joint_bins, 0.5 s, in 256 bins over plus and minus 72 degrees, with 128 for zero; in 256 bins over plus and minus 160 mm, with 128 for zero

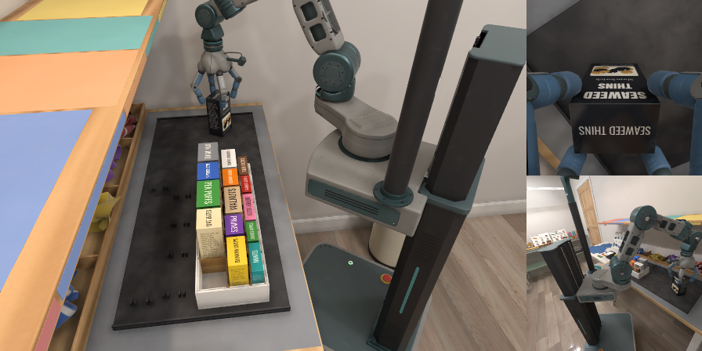R joints 30 -39 21 102 -1 56 -45, 586 -16 142, 0 1 -100, 58 81 1, 86, tips 0 -52 157, 53 0 157, 0 53 157, -54 0 157. Torso joints 591. Base. Camera -158 868 704, 42 -66 -62, -85 -53 -1

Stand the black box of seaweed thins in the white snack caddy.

128 128 128 128 128 128 128 109 128 135 127 119 128 127 128 119 127 137 128 127 128 128 128 128
